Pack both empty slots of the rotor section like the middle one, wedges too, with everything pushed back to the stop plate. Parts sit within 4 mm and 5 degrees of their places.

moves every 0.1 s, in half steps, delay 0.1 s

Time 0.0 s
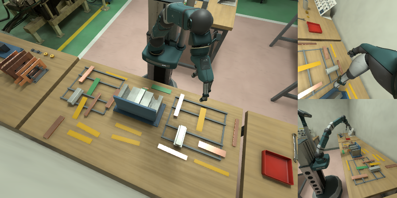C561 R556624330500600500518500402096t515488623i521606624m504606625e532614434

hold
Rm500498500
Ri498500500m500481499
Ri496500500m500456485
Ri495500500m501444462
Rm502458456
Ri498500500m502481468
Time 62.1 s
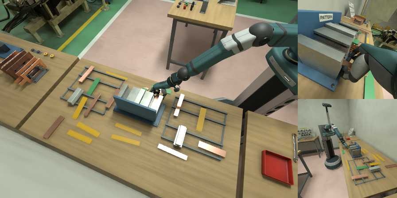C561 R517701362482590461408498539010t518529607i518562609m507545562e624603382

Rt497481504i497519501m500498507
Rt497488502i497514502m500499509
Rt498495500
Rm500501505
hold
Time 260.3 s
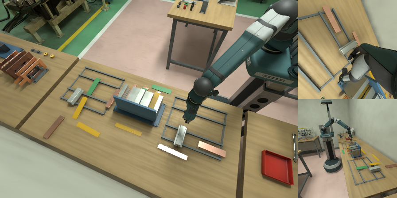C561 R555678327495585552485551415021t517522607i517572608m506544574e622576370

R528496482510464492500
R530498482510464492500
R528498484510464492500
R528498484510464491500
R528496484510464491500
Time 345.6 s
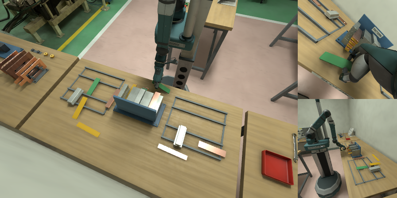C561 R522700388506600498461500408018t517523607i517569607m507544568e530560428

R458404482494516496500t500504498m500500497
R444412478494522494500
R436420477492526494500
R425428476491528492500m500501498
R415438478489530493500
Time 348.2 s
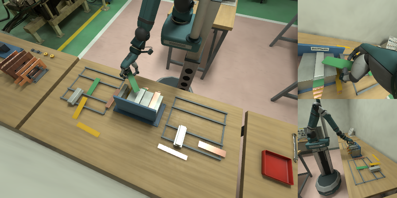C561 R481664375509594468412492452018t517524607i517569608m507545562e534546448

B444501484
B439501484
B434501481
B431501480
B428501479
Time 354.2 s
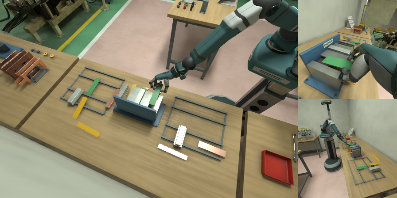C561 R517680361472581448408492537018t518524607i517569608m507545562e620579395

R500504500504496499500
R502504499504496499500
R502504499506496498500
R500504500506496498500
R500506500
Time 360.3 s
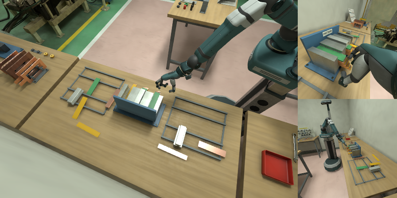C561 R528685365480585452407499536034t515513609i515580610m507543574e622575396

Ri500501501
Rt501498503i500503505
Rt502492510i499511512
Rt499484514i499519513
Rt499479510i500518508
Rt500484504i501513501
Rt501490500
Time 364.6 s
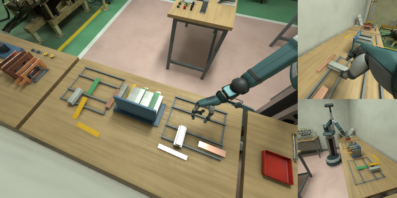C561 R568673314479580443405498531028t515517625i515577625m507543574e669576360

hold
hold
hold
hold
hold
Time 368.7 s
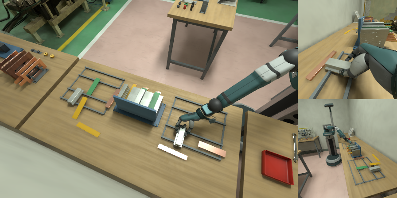C561 R550703306471570435408498539019t515523625i516571625m507543574e658615355

Ri500496500
Rt500506498i500496499
Rt501516496i501488497m500500498
Rt502524493i503480493m500500497
Rt502524493i503479493m500500497
R500496500i503478493m500500497
R501480502m500500497
R505460509m500500497
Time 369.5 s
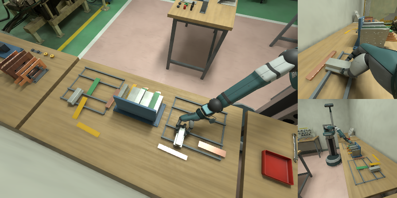C561 R550703306471570435408498539014t515526624i515567625m507544571e658615355

R519444532502502499500m500500497
R536440558506504498500
R550444576507504496500m500500497
R559452582507506496500
R563458582507506496500m500500497
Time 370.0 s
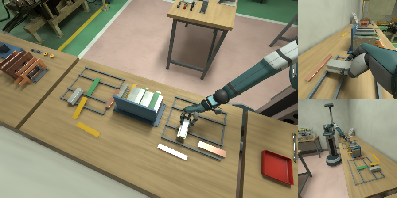C561 R557692317470572437409498541014t514526624i515567625m507544566e660596360

R566458584507506496500
R567458581507506496500
R570458578507506496500m500501499
R572458577508506493500
R573456575508506493500
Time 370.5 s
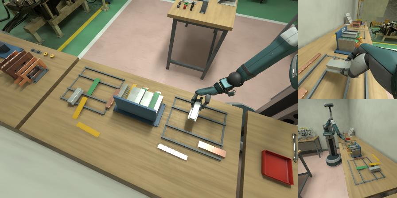C561 R573681338469576443411498546014t514526624i515567625m507544563e668573369

R575456572506506494500
R575458568507504496500
R566464558507504496500
R553472546504504494500
R531484523
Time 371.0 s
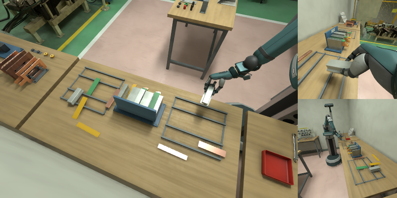C561 R592671356470581449413499550015t514526624i515567625m507545563e681556377

R511494509
hold
hold
hold
B506500501
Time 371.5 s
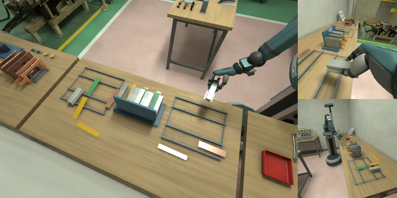C561 R596670359471582451414500551015t514526624i515567625m507545563e684554378

B516500503
B528500507
B538500511
B548501514
B556501515
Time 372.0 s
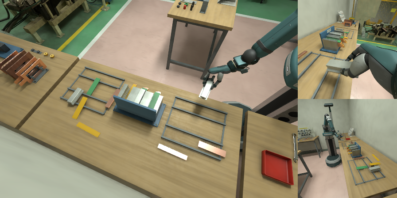C561 R587669363471582450414500550015t514526624i515567625m507545563e675554383

B563501515
B568501514
B570501515
B570502515
B569502515
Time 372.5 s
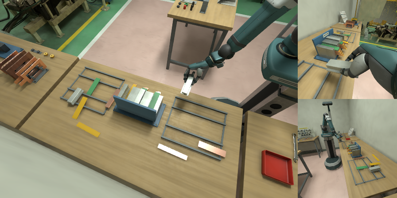C561 R560670371474582449411500546015t514526624i515567625m507545563e647554395

Rt505523493 B565501513
B559501510
B552501510
B544501509
B533501505
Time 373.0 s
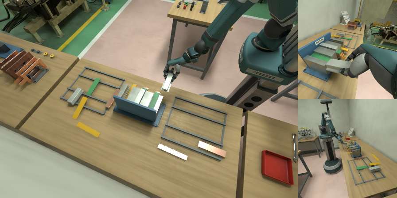C561 R533670378476582448409500541015t516526624i515567625m507545563e619554406

B521501503
B510501500
hold
Rt502523493
hold
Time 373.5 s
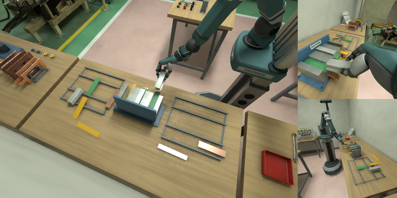C561 R525670380477582447408500540015t516526624i515567625m507545563e610554410

hold
hold
hold
R496498493504494499500 B500500500
R491498486509490497500
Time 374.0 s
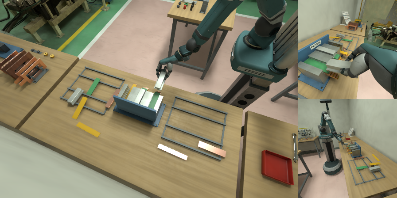C561 R525670380477582448408500540015t515526624i515567625m507545563e610554410

R489500478513484496500
R488504477515484495500
R492508482511486496500
R494510489506492500500
R498508494503496501500
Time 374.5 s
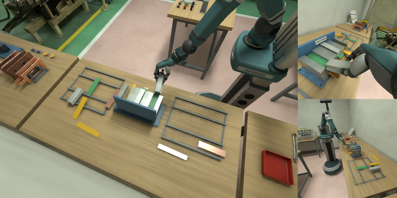C561 R522671376486588455404500529015t515526624i515567625m507545563e608555408

R499504498
hold
hold
hold
R503508503502498499500
R504518507504498499500
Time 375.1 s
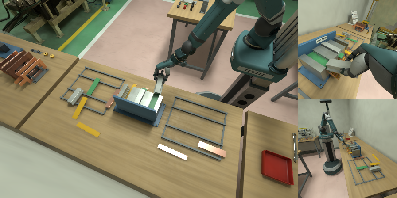C561 R522672375486588455404499528015t515526624i515567625m507545563e607556408

R504524511504498499500
R504522513
R504524513502500499500
R504524511502500499500
R503520508
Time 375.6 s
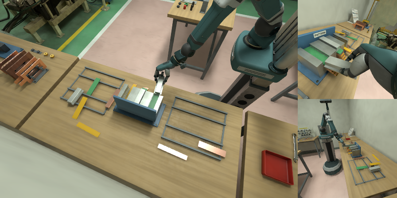C561 R523679378487590458404499527015t515526624i515567625m507545563e604559408

R502514506
R501508504
R501504504
R501500502
hold
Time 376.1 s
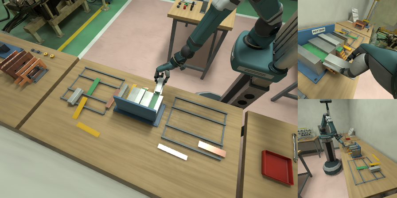C561 R523682379487590458404499527015t515526624i515567625m507545563e603561408

hold
R499498498497502503500
R499500496495504504500t501523493
R498500494495504504500
R498500494
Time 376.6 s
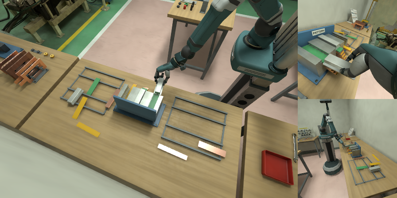C561 R523682379485589456404498529015t515526624i515567625m507545563e602561407

R499500496
R499502498500500500500
hold
R500502500
R498502501
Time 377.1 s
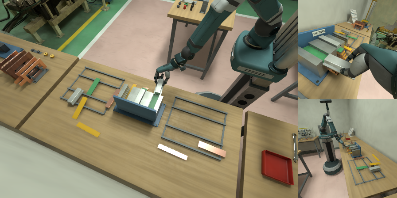C561 R523682378484588455404498529015t514526624i515567625m507545563e602562407

hold
R497500503
R495498504
R493498504
hold
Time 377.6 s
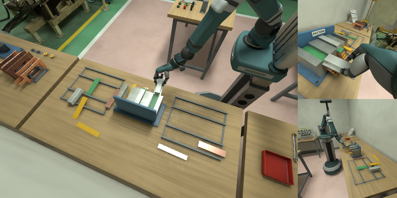C561 R522682378484588455404497529015t514526624i515567625m507545563e601562407

R499500503496504501500
R503500501492506503500
R506500498491508503500
R507500496489508504500
R506500494487508506500
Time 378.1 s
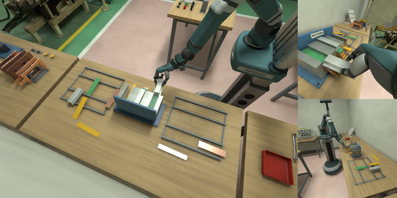C561 R522682377481585452406498533014t514527624i515567625m507545563e601563407

R506500494489508506500
R506498494491506503500
R504498494494504502500
R503498495497502503500
hold
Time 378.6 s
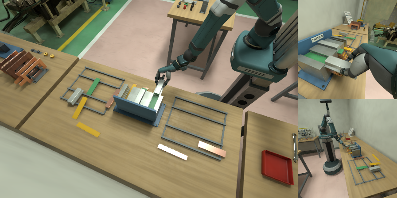C561 R523682376476580446408498538014t514527624i515567625m507545563e601563406

hold
R500498500
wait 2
R500498494498500501500
R496496489t504522493i504478492
R494496481496500501500
R492498475494500502500
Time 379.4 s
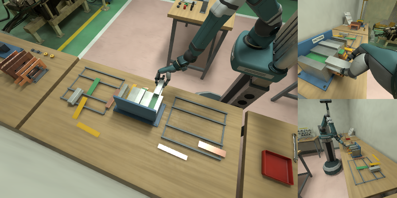C561 R523682374475579445408497538014t514527624i515567625m507545563e601564405

R490498470493500504500
R489498468493500504500
R487498466493500504500
R487498468491500503500
R492500475
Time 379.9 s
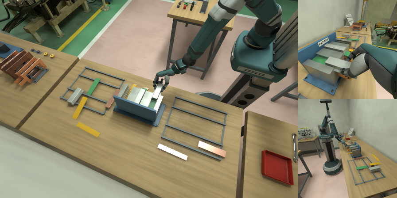C561 R520682367473575440408497538015t515526624i515567625m507545563e599566402

R495498485496500501500
R499498492
R501498497499500503500
hold
hold
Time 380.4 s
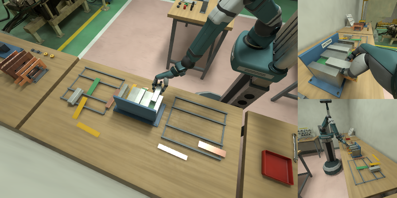C561 R518682363472573438408497538015t515526624i515567625m507545563e599568400

R500500500t501517495i502483495
Rt501506499i501494499
Rt500499500i500501500
Rt500497500i500503500
Rt500495500i500505500
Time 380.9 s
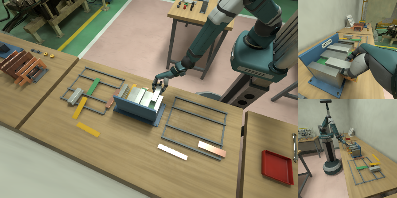C561 R518682363472573438408497538016t515525624i515568625m507545563e598568400

Rt500485500i500515500m500499505
Rt500487500i500513500m500498507
Rt500491500i500508500m500498508
Rt500498500m499500506
Rm499501504
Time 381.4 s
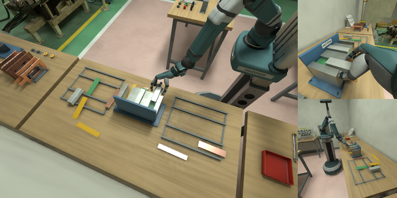C561 R518682363472573438408497538036t515511624i515583625m507543569e598568400

Rm500501503
hold
Rm500500501
hold
R504498505
R513498527500504500500
R526500553500508500500
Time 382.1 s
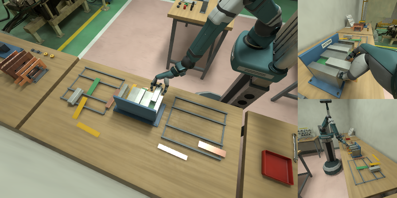C561 R518682363472573438408497538037t515511625i515583625m506543574e599568401

R542500564500510500500
R554504556500508500500
R550506517500500500500
R533508479500494500500
R509506457499492498500
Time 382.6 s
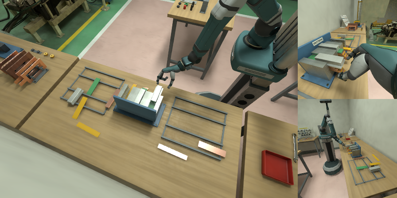C561 R529682375468573439410497543037t515511625i515583625m506543574e600564405

R492502452499492498500
R482500453500492500500
R482500453500492500500
R486500463500494500500i501499500
R491500473500496500500
